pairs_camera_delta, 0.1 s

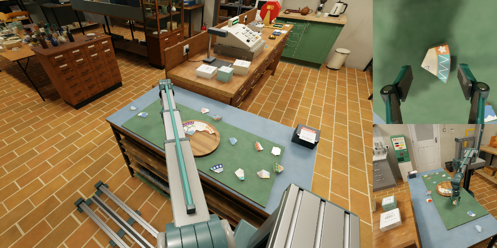R -126 -61 1169, 0 74 68, -79 42 -45, 67. Base. Camera 1601, 0 -74 -68

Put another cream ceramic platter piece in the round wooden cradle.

position x=+0 y=+2 z=+2 rotation rx=+0.1 ry=-0.1 rz=+0.0 | base forward=+0 left=+0 turn_left=+0.0
